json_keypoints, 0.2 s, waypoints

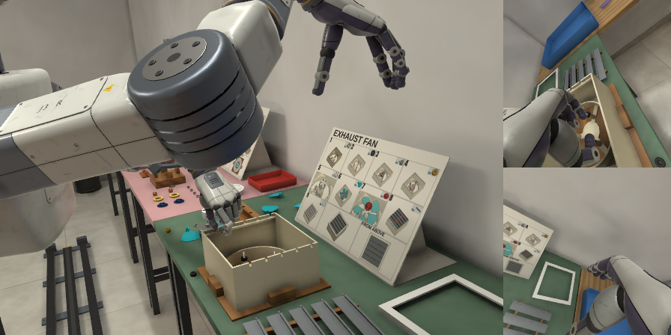R 622 -122 1260, 0 0 -100, 100 0 0, 96, tips 15 -12 123, 21 106 124, 4 106 125, -13 107 122, -28 104 102. L 407 139 922, 7 2 -100, -40 92 -1, 14, tips 17 -27 107, 17 -68 108, 6 -44 74, -10 -40 66, -21 -39 59. Base. Camera 353 -763 1346, 14 95 -29, 98 -17 -8
{"right": {"points": [622.2, -122.4, 1380.4, 564.2, -122.3, 1260.3, 680.2, -122.3, 1260.4], "thumb": [15.0, -12.0, 123.1], "index": [21.1, 105.6, 124.2], "middle": [4.0, 106.2, 125.3], "ring": [-12.5, 106.7, 121.6], "little": [-28.1, 104.4, 102.2]}, "left": {"points": [398.1, 137.3, 1042.1, 400.0, 154.9, 922.2, 413.5, 123.7, 922.7], "thumb": [16.8, -26.7, 106.7], "index": [17.1, -67.7, 108.0], "middle": [6.2, -43.7, 73.8], "ring": [-9.7, -40.1, 65.6], "little": [-21.3, -38.9, 59.4]}, "base": [0.0, 0.0, 0.000]}

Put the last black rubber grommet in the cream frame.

{"right": {"points": [622.4, -122.8, 1380.0, 564.4, -122.7, 1259.9, 680.4, -122.7, 1260.0], "thumb": [14.9, -11.9, 123.1]}, "left": {"points": [348.9, 175.7, 1039.8, 362.5, 189.6, 920.2, 363.0, 155.5, 921.2], "thumb": [16.7, -26.7, 106.7], "index": [17.0, -67.5, 108.0], "middle": [6.2, -43.7, 73.6], "ring": [-9.7, -40.2, 65.7], "little": [-21.3, -39.4, 59.1]}}
